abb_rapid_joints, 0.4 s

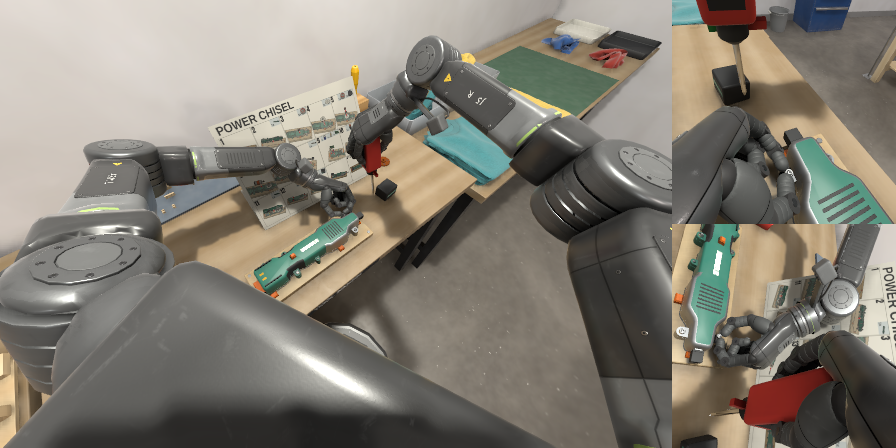R joints 89 -6 -84 50 -70 74 104, 497 151 201, 24 1 -97, -57 81 -13, 30, tips 5 23 123, 23 65 125, 4 71 125, -12 64 121, -28 61 108. L joints 57 60 -83 94 126 -41 -17, 402 176 46, -43 -53 -74, -81 58 6, 0, tips 18 -36 106, 19 -54 108, 7 -44 68, -10 -41 60, -22 -40 55. Torso joints 373. Base. Head 26 57. Camera 57 34 591, 48 23 -84, 43 -90 0
T_ROB_R: MoveAbsJ [89.0,-6.0,-84.0,50.2,-69.9,74.4,103.7], vmax, fine, tool0;
T_ROB_R: g_MoveTo 30.2;
T_ROB_R: Set_thumb [4.7,22.7,123.5];
T_ROB_R: Set_index [23.0,64.7,124.9];
T_ROB_R: Set_middle [4.3,71.1,125.4];
T_ROB_R: Set_ring [-12.4,63.9,121.2];
T_ROB_R: Set_little [-27.8,61.2,108.4];
T_ROB_L: MoveAbsJ [57.4,59.9,-83.1,93.6,125.7,-41.0,-16.6], vmax, fine, tool0;
T_ROB_L: g_MoveTo 0.0;
T_ROB_L: Set_thumb [17.6,-35.6,106.4];
T_ROB_L: Set_index [19.0,-53.9,108.2];
T_ROB_L: Set_middle [6.8,-43.7,68.0];
T_ROB_L: Set_ring [-10.4,-41.4,60.5];
T_ROB_L: Set_little [-21.6,-39.7,54.9];
Set_torso [372.9];
Set_base [0.0,0.0,0.0];
Set_head [25.8,57.3];

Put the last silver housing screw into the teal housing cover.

T_ROB_R: MoveAbsJ [89.1,-6.0,-84.0,50.3,-69.9,74.4,103.8], vmax, fine, tool0;
T_ROB_R: g_MoveTo 14.4;
T_ROB_R: Set_thumb [12.6,59.7,110.7];
T_ROB_R: Set_index [20.7,44.4,117.1];
T_ROB_R: Set_middle [5.2,53.1,118.4];
T_ROB_R: Set_ring [-12.1,61.8,120.6];
T_ROB_L: MoveAbsJ [57.4,59.6,-83.2,93.5,125.6,-41.0,-16.5], vmax, fine, tool0;
T_ROB_L: g_MoveTo 3.7;
T_ROB_L: Set_thumb [17.5,-32.5,106.5];
T_ROB_L: Set_index [18.1,-59.8,108.2];
T_ROB_L: Set_middle [6.8,-43.7,70.0];
T_ROB_L: Set_ring [-10.4,-40.4,62.5];
T_ROB_L: Set_little [-21.6,-39.7,56.9];
Set_base [0.1,-0.1,0.0];
